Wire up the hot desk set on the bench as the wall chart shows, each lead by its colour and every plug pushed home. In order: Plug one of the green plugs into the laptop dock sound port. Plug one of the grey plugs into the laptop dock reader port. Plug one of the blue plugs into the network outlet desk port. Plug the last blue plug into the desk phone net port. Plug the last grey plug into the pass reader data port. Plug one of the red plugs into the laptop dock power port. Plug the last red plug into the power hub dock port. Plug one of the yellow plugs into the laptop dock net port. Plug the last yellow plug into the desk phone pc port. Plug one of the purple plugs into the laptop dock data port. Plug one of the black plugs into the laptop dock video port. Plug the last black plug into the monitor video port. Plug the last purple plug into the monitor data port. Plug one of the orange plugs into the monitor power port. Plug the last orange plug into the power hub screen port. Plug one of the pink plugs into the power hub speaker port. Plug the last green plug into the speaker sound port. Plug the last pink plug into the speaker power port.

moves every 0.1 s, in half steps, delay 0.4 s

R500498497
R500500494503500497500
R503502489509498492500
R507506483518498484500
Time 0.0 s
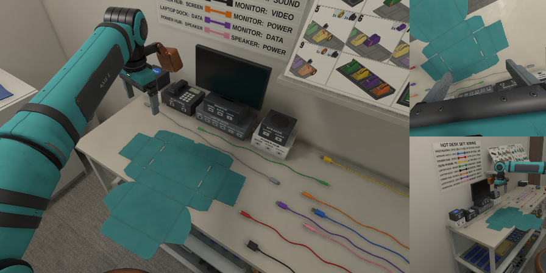C547 R454614396500600500425500566110

R510510475528496477460
R513516470536494471460
R516520464543494464460
R518520461548494461460
R517520459550492460460
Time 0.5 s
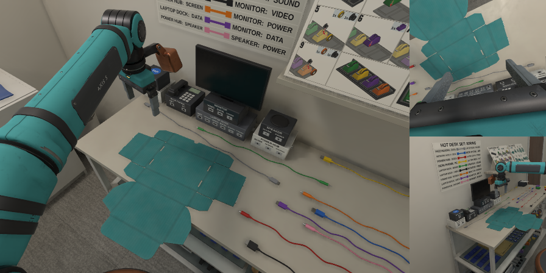C547 R455615395503600503425500566110

R516518459551492461479
R514518458551492460500
R514516457552492461500
R513516457552492461500
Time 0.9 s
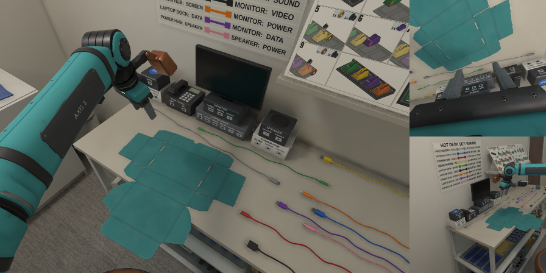C547 R457618390521595524423500564049

R511514459551492463500
R511512461547492467500
R508510467540492471500
R504508474532494477500
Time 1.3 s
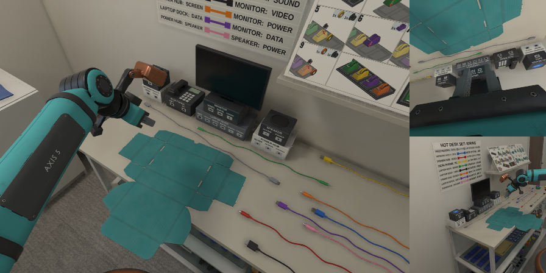C547 R460622383540575553420500560028

R501506482521496486500
hold
hold
R499498499501500499500
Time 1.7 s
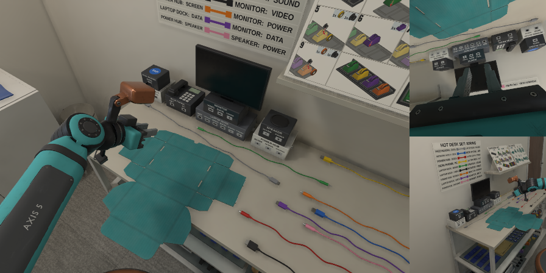C547 R462624377549551570418500557028

hold
hold
hold
E503497
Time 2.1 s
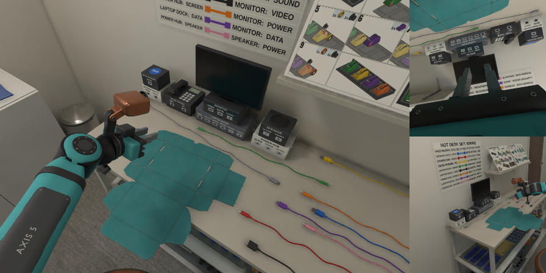C547 R462625376550544574417500556028

E519482
E542460
E560443
E557445
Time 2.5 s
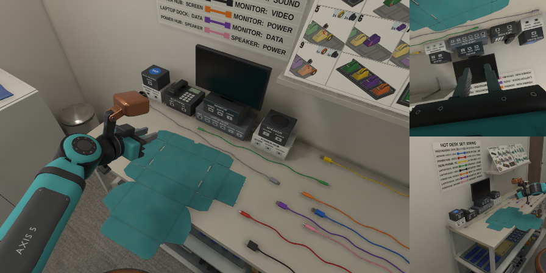C547 R462625376550544574417500556028

hold
hold
hold
hold
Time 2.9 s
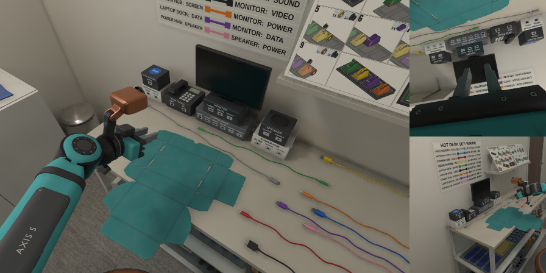C547 R462625376550544574417500556028

hold
hold
hold
E495506
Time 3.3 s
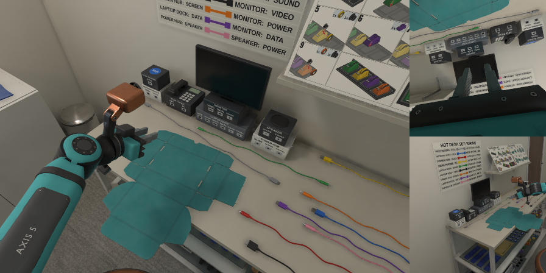C547 R462625376550544574417500556028

E476527
E446559
E413595
E387623
E373638
E374637
E389620
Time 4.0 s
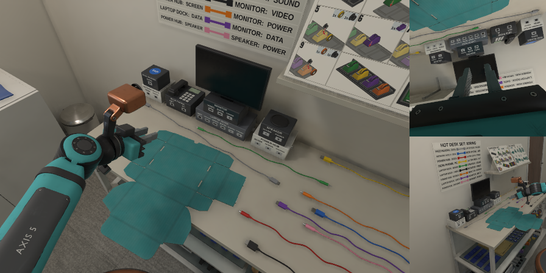C547 R462625376550544574417500556028

E418589
hold
hold
hold
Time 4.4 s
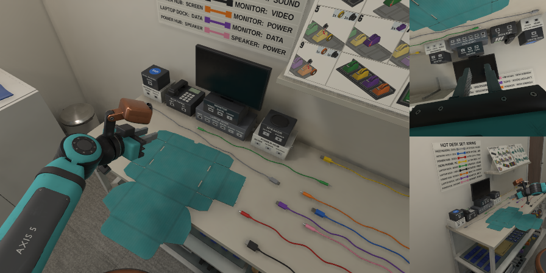C547 R462625376550544574417500556028

hold
hold
hold
hold
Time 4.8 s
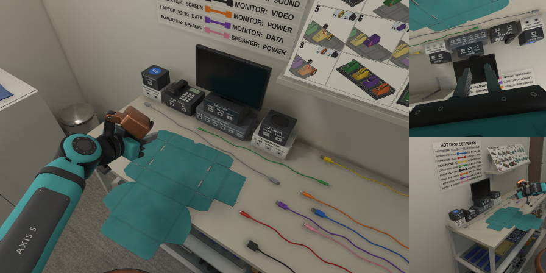C547 R462625376550544574417500556028

E504500
E524500
E556500
E592500
E621500
E634500
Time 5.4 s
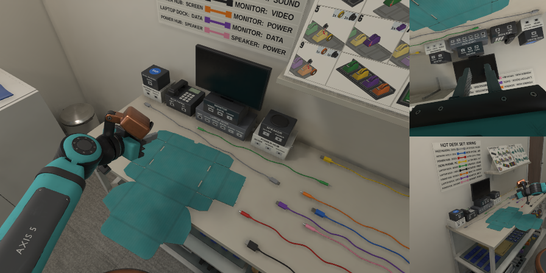C547 R462625376550544574417500556028

E630500
E609500
E575500
hold
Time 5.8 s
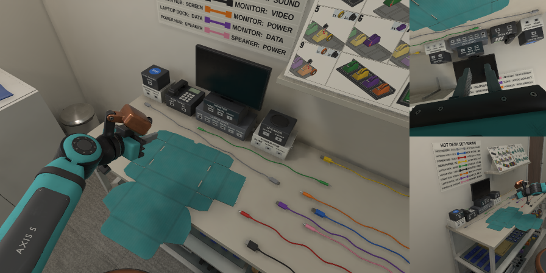C547 R462625376550544574417500556028

hold
hold
hold
hold
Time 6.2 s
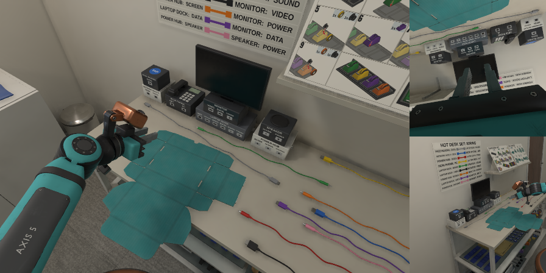C547 R462625376550544574417500556028

hold
R507506510498494501500
R515514522495486503500
R525524534492478506500
R531528542490474506493
R534532545490472506500
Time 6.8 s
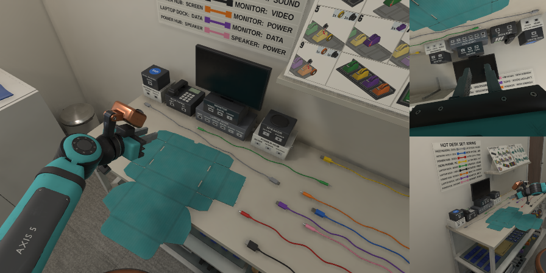C547 R462625376550544574417500556028

R537532548489472506500
R537534548489470505500
R538532546491470504500
R538534547490470502500
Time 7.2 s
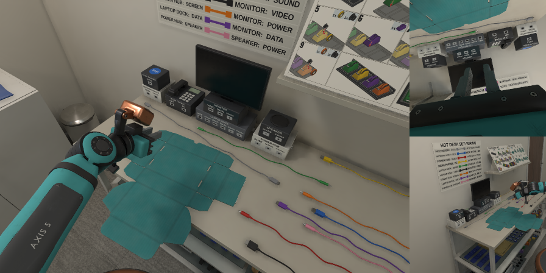C547 R465628380542548577412500548021

R538534548490468501500
R541538552490466501500
R545542554492462502500
R554546560492456502500
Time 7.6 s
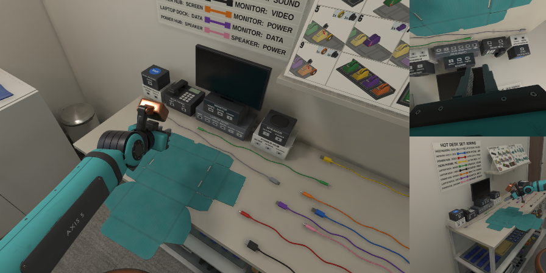C547 R471634388528554579406500533021

R563554565492450501500
R571562571492442499500
R576568574494438500500
R578568574496436500500
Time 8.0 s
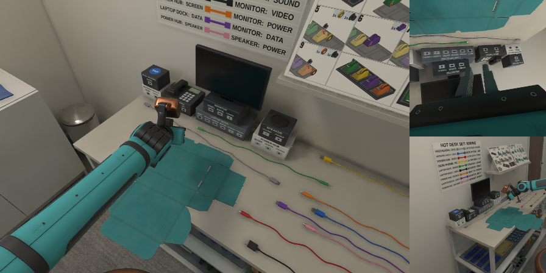C547 R478640396513559580401500516021

R579568572498436500500
R577566567500438500500
R570562561500444500500
R562554553500452500500
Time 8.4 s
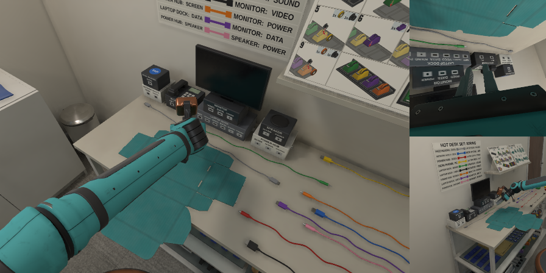C547 R489650407489563577401500486021

R551542540500460500500
R537530527500472500500
R521516515500484500500
R508506506
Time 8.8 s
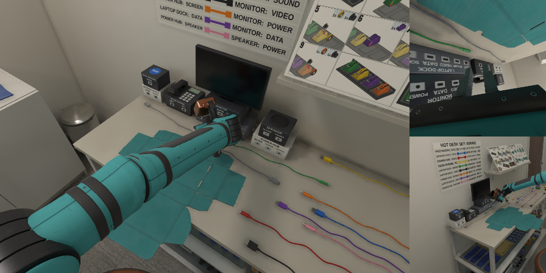C547 R503662420462564566413500450021

hold
hold
hold
hold
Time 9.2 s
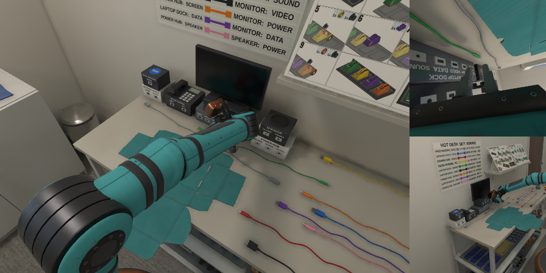C547 R508667424452564560422500438021

R498496499
R500494497
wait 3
R484508513500502500510
R471522530500506500500
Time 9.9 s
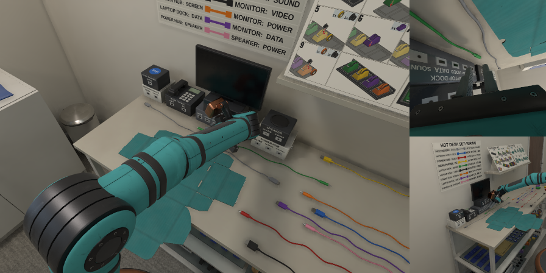C547 R509668425452564560422500437021

R456538549500510500500
R451546556500512500500
R458546548500510500500
R469542535
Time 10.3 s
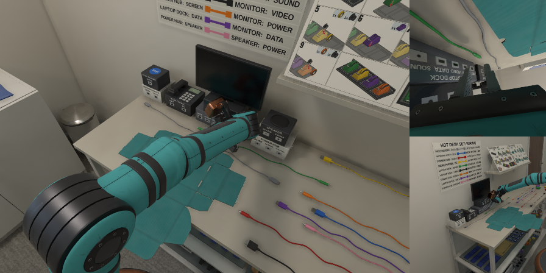C547 R508668425452564560422500438031

R483532520
R490522510
hold
hold
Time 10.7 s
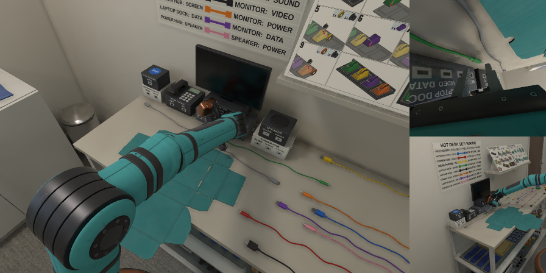C547 R501675434456565562418499442031

hold
hold
R500498497500500500469
hold
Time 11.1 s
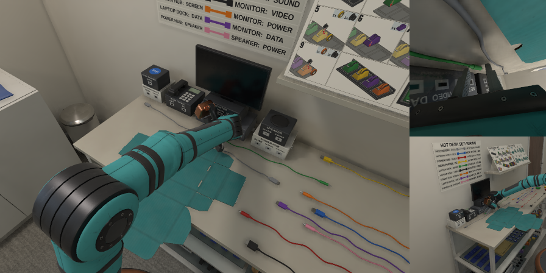C547 R499679436456564562418500443031

hold
hold
R497488493500502500500
R495470487
R498454479501510498500
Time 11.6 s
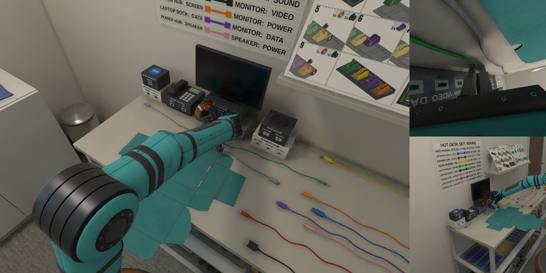C547 R499679436456564562418500443009

R507446473499524497500
R520450470497540498500
R532456468495554497500
R541462468493562496500
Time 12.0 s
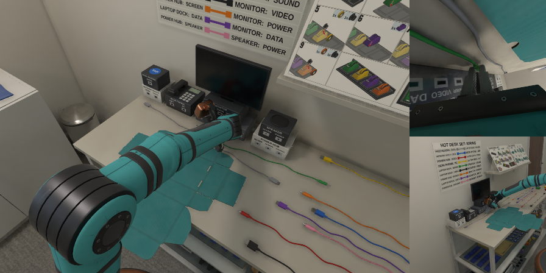C547 R499676435457564563417500444009

R544470467493566497500
R546474466494566498500
R547482463496566499500
R549488461498566498500
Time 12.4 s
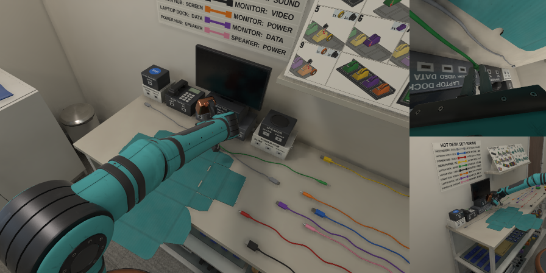C547 R503669430474567570406499466009

R549492459500568498500
R549498461502566498500
R548500460504562498500
R545504462505556497500
